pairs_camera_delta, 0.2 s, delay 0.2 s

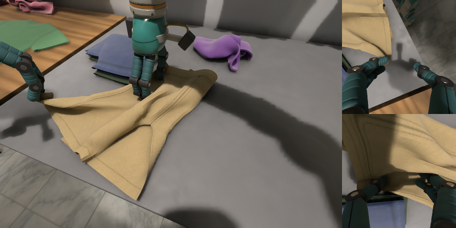R -41 -76 352, -3 63 78, -36 72 -60, 63, tips 0 -34 145, 12 49 146, -12 44 146. L -266 -24 238, 12 66 74, -79 51 -33, 55, tips 0 39 146, 12 -30 145, -12 -38 147. Base. Head 20 52. Camera 1027, 0 -62 -79

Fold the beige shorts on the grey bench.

R: position x=+9 y=+4 z=+10 rotation rx=+1.2 ry=+0.8 rz=-1.5 grip=-4 thumb thumb_x=+0 thumb_y=-3 thumb_z=+1 index index_x=+0 index_y=-12 index_z=+0 middle middle_x=+0 middle_y=-3 middle_z=+1 | L: position x=+12 y=+7 z=+19 rotation rx=+1.6 ry=-4.2 rz=+5.0 grip=-18 thumb thumb_x=+0 thumb_y=+0 thumb_z=+0 index index_x=+0 index_y=+18 index_z=-5 middle middle_x=+0 middle_y=+0 middle_z=+0 | base forward=+0 left=+0 turn_left=+0.0 | head pan=-0.1 tilt=+0.0
